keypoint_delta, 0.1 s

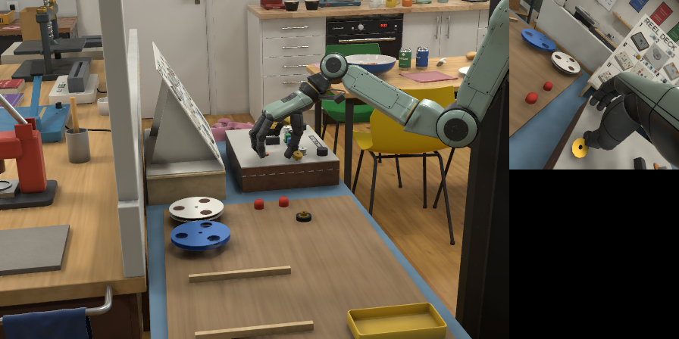R 43 552 1667, -18 98 -4, -95 -19 -25, 55, tips 14 22 148, 30 95 150, 8 95 150, -13 48 79. Base. Camera 656, -1 34 94, 100 2 0

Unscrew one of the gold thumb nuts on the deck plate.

R513501489505501500496499498t507497501i500500500m500499500r500500500 B500500500
